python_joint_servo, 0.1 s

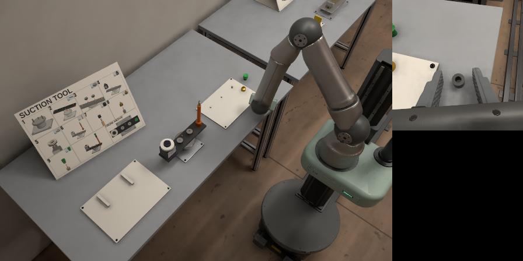R joints 89 38 11 137 -95 54 -9, -52 -388 20, -70 -26 -66, -34 94 0, 42. Torso joints 493. Base. Camera 971 69 1249, -45 -38 -81, -66 75 1
arm.servo_j([1.560, 0.664, 0.195, 2.383, -1.664, 0.948, -0.150])
arm.gripper.move(0.042)
torso.move(0.493)
base.move(0.000, 0.000, 0.000)

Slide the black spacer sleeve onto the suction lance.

arm.servo_j([1.560, 0.668, 0.193, 2.383, -1.671, 0.947, -0.144])
